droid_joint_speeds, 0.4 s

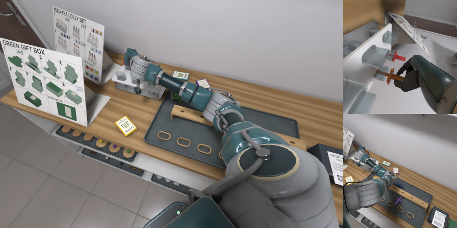R joints 45 36 -42 84 -1 -53 -13, 740 -285 1019, 52 -71 -47, 81 58 3, 6, tips 15 29 125, 17 57 126, 7 44 63, -10 43 57, -22 41 51. Torso joints 768. Base. Head -34 54. Camera 114 -45 1479, 48 -33 -82, -57 -82 0

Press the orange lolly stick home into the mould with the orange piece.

[-0.03, -0.01, 0.00, -0.03, -0.04, 0.04, 0.03, 1.00, 0.002, 0.002, -0.002, 0.000, 0.000, 0.000, 0.000, 0.000, 0.000, 0.000, 0.000, 0.000, 0.000, 0.000, 0.000, 0.000, 0.000, 0.000, 0.000, 0.00, 0.00]
